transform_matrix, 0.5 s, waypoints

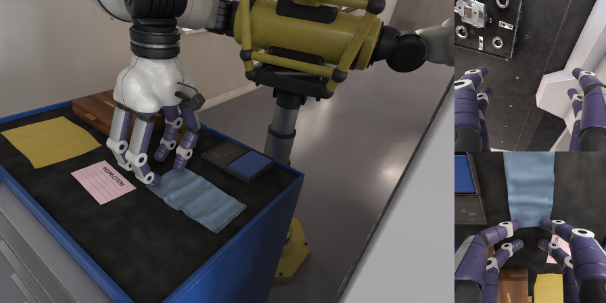R 801 -113 25, 0 0 -100, 97 -24 0, 42, tips 29 -34 235, 29 34 234, -29 31 235, -29 -31 234. L 517 868 134, 0 0 -100, 0 -100 0, 202, tips 29 117 235, 29 -117 234, -29 -117 234, -29 117 234. Camera 1250 206 417, -79 -29 -54, -40 91 10
right matrix: 0.237 0.971 0.005 0.801 0.971 -0.237 0.002 -0.113 0.003 0.004 -1.000 0.025; gripper: 0.042; thumb: 0.029 -0.034 0.235; index: 0.029 0.034 0.234; middle: -0.029 0.031 0.235; ring: -0.029 -0.031 0.234
left matrix: 1.000 0.000 0.000 0.517 0.000 -1.000 0.000 0.868 0.000 0.000 -1.000 0.134; gripper: 0.202; thumb: 0.029 0.117 0.235; index: 0.029 -0.117 0.234; middle: -0.029 -0.117 0.234; ring: -0.029 0.117 0.234

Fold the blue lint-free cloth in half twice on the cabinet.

right matrix: 0.262 0.965 0.003 0.800 0.965 -0.262 0.001 -0.111 0.002 0.003 -1.000 0.036; gripper: 0.039; thumb: 0.029 -0.033 0.234; index: 0.029 0.032 0.233; middle: -0.029 0.028 0.233; ring: -0.029 -0.028 0.233
left matrix: 1.000 0.000 0.000 0.517 0.000 -1.000 0.000 0.867 0.000 0.000 -1.000 0.134
